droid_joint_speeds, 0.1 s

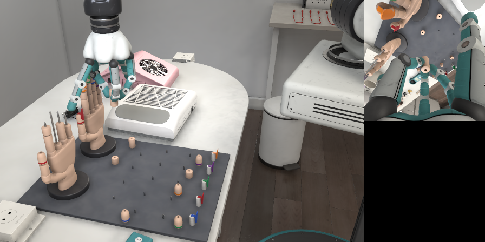R joints -35 30 96 0 54 -144, 522 321 226, 0 0 -100, -100 2 0, 11, tips 0 -13 145, 97 -32 142, 8 12 146, -7 10 146, -97 -31 142. Torso joints 683. Camera -13 907 598, 44 -74 -50, -86 -51 -1

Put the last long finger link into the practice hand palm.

[-0.17, 0.33, -0.89, -0.05, 0.57, -0.26, 0.94, 0.000, 0.000, 0.000, 0.000, 0.000, 0.000, 0.000, 0.000, 0.000, 0.000, 0.000, 0.000, 0.000, 0.000, 0.000, 0.000]
